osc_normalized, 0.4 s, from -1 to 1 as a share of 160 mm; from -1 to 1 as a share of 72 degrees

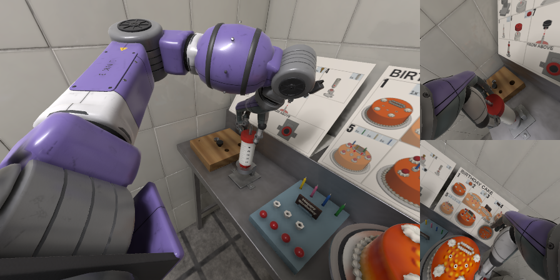R 477 -86 386, 0 0 -100, 100 0 0, 96, tips 15 -12 123, 21 106 124, 4 106 125, -13 107 122. L 465 354 196, -1 0 -100, -12 -99 0, 45, tips 15 -15 124, 24 -75 125, 6 -74 125, -10 -44 56. Base. Head 58 35. Camera 152 74 459, 43 69 -58, 85 -53 0

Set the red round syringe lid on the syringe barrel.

[0.000, 0.000, 0.000, 0.000, 0.000, 0.000, -1.00, 0.000, 0.000, 0.000, 0.000, 0.000, 0.000, 0.000, 0.000, 0.000, 0.000, 0.000, 0.000, 0.014, 0.000, 0.003, -0.009, -0.006, -0.589, 0.37, -0.001, 0.007, 0.006, 0.000, 0.000, 0.000, 0.000, 0.000, 0.000, 0.000, 0.000, 0.000, 0.000, 0.000, 0.000, 0.000, 0.000]
